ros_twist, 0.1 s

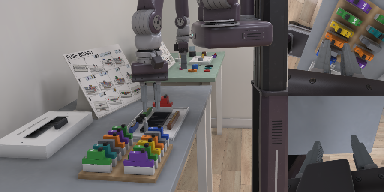R 184 -425 133, 0 0 -100, 0 -100 0, 58. L 281 509 170, 1 0 -100, 99 14 1, 23. Base. Camera 193 1492 427, 10 -97 -22, -99 -9 -6

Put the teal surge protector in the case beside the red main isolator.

right_twist: {linear: {x: -0.001, y: 0.003, z: 0.000}, angular: {x: 0.00, y: 0.00, z: 0.00}}
right_gripper: {position: 0.058}
left_twist: {linear: {x: 0.000, y: 0.000, z: 0.000}, angular: {x: 0.00, y: 0.00, z: 0.00}}
left_gripper: {position: 0.023}
cmd_vel: {linear: {x: -0.105, y: 0.247}, angular: {z: -0.53}}
